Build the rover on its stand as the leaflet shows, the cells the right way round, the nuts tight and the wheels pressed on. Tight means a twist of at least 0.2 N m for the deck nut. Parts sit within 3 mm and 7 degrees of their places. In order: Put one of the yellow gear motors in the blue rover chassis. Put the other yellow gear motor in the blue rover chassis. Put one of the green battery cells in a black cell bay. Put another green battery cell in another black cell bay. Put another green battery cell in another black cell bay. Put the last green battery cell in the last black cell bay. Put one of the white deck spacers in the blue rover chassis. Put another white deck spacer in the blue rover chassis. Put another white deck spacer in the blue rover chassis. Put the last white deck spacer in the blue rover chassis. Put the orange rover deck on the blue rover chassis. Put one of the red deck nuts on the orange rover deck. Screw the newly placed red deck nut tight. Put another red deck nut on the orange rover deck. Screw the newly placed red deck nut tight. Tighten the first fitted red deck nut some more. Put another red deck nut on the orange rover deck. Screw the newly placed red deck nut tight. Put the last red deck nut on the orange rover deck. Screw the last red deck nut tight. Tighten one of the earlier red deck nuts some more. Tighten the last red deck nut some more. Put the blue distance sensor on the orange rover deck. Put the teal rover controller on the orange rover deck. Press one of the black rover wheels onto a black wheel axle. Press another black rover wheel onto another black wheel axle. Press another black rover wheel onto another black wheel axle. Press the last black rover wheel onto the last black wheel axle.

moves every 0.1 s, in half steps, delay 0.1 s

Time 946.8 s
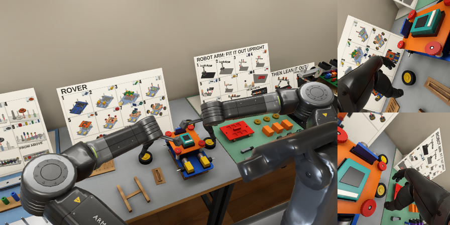C540 R542670421531595502488502599073t515503624i524591625m506591625r490540566l479539560e609609393 L476669402469595504487500401073t515497625i523410626m506409626r490460566l479461560e440602315

R494498523 L492496527502502501500 B486497504
R494498522500502500500 L493496525 B487497504
R494496522 L494498523 B488497503
R493498519500502500500e489500499 L492500521500502500500 B489497503
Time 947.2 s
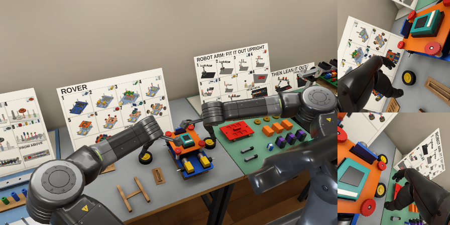C540 R542670421531595502488502599073t515503624i524591625m506591625r490540566l479539560e609610389 L476668402469595505487501401073t515497625i523410626m506409626r490460566l479461560e444602311

R497498516 L495498520 B490498503
R497498512 L497498516 B492498502
R498498510 L496498514 B493498502
R498498508 L497496510 B495499502
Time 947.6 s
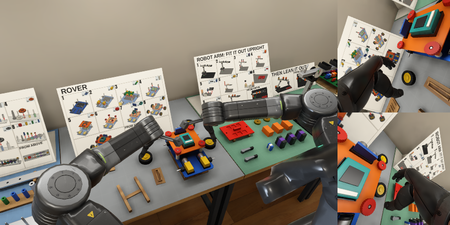C540 R542670420531595502488502599073t515503624i524591625m506591625r490540566l479539560e609610386 L476669402469595505487501401073t515497625i523410626m506409626r490460566l479461560e448603309

R499498506 L498496508 B496499501
R498498504
hold
hold
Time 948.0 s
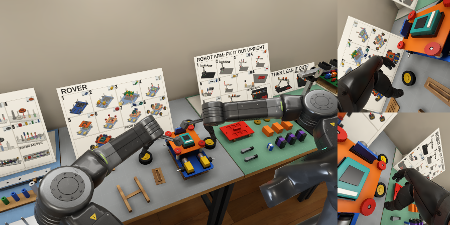C540 R542670421531595503487501599073t515503624i524591625m506591625r490540566l479539560e609611385 L476668402469595505487501401073t515497625i523410626m506409626r490460566l479461560e449604309

hold
L501498498
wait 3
R501502498 L501502498
R500508500 L501508498
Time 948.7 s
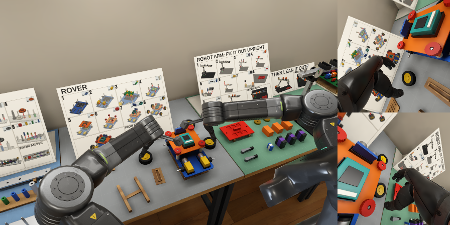C540 R542670421531595503487501599073t515503624i524591625m506591625r490540566l479539560e609611385 L476668402469595505487501401073t515497625i523410626m506409626r490460566l479461560e449604309

R501518498 L501518498
R501526498 L500526500
R501532498 L500532500
R502534501 L498534499
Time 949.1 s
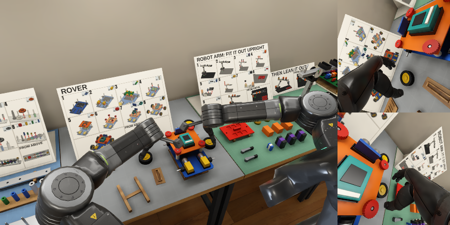C540 R542673421531595503487501599073t515503624i524591625m506591625r490540566l479539560e609612385 L476672402469595505487501401073t515497625i523410626m506409626r490460566l479461560e449606309

R502532501 L499534497
R502530501 L502530496
R501524498 L504526497
R502520496 L503522499
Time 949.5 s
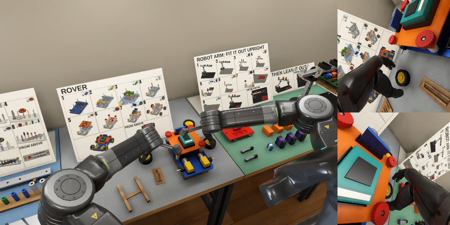C540 R542680421531595503487501599073t515503624i524591625m506591625r490540566l479539560e608616386 L476679402469595505487501401073t515497625i523410626m506409626r490460566l479461560e448609310

R502516496 L502516501e505506509
R501514498 L503512499
R501508498 L503508499
R501506498 L504508497
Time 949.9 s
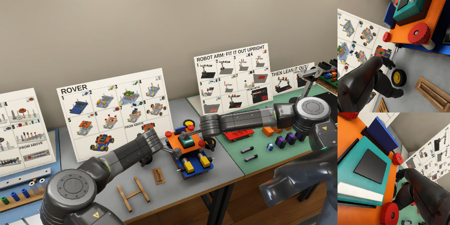C540 R542684421531595503487501599073t515503624i524591625m506591625r490540566l479539560e608618386 L476683402469595505487501401073t515497625i523410626m506409626r490460566l479461560e448611312

R501504498 L502506496
R501504498
hold
hold
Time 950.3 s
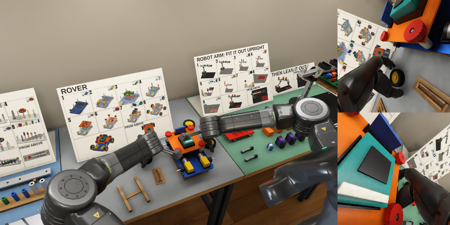C540 R542685421531595503487501599073t515503624i524591625m506591625r490540566l479539560e608619386 L476684402469595505487501401073t515497625i523410626m506409626r490460566l479461560e448612312

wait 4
L503498499
R504498497
hold
R504496500 L503496499
hold
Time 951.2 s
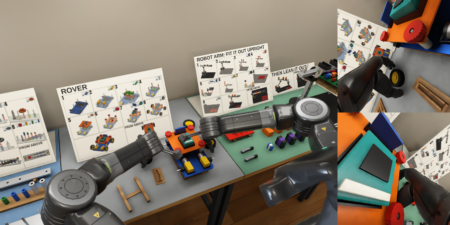C540 R542686421531595503487501599073t515503624i524591625m506591625r490540566l479539560e608619386 L476684402469595505487501401073t515497625i523410626m506409626r490460566l479461560e448612312

hold
R501498498
L501498498
R501500498
R499500497 L502500496
R499500497 L502502496
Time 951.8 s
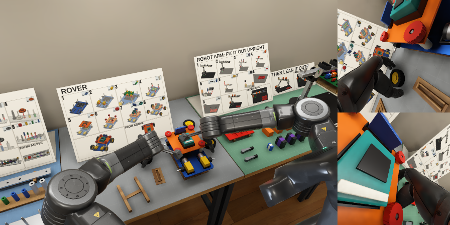C540 R542685421531595503487501599073t515503624i524591625m506591625r490540566l479539560e608619386 L476684402469595505487501401073t515497625i523410626m506409626r490460566l479461560e448611312

hold
hold
L501498498
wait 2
Rt500505500i500494500m500495500 Lt500496500i500503500m500505500
hold
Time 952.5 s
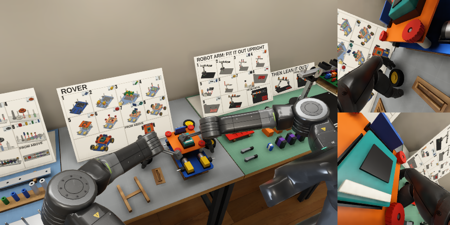C540 R542686421531595503487501599073t515503624i524591625m506591625r490540566l479539560e608619386 L476685402469595505487501401073t515497625i523410626m506409626r490460566l479461560e448612312

Rm500495500 Lt500496500m500505500
Rt500504500i500495500m500495500 Lt500496500i500503500m500505500
Rt500504500i500495500m500495500 Lt500496500i500503500m500505500
Rt500504500i500495500m500495500 Lt500496500i500503500m500505500
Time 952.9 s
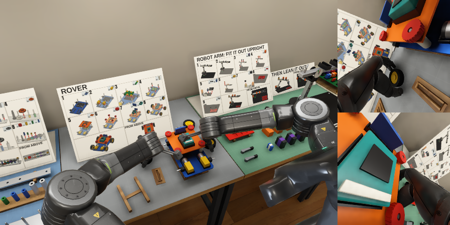C540 R542686421531595503487501599062t515508624i524584625m506585625r490540566l479539560e608619386 L476685402469595505487501401064t515493625i523413626m506415626r490460566l479461560e448612312

Rt500504500i500495500m500495500 Lt500496500i500503500m500505500
Rt500504500i500495500m500495500 Lt500496500i500503500m500506500
R501498498t500504500i500495500m500495500 Lt500496500i500504500m500506500
Rt500501500i500499500m501500500 Lt500501500i500504500m500501500
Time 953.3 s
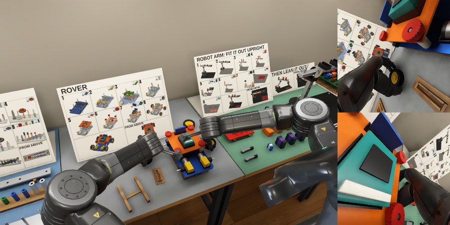C540 R542686421531595503487501599052t515512624i524578625m506579625r490540566l479539560e608619386 L476685402469595505487501401055t515488625i523417626m506421626r490460566l479461560e448612312

Rt500510499i500497500m500497499r500500499l500500499 Li500504500
Rt501519497i499493499m500493498r500500497l500500497 Li500505500
Rt502525496i499489498m499489497l501500497 Li500505500
Rt502523496r500500497 Li500506500
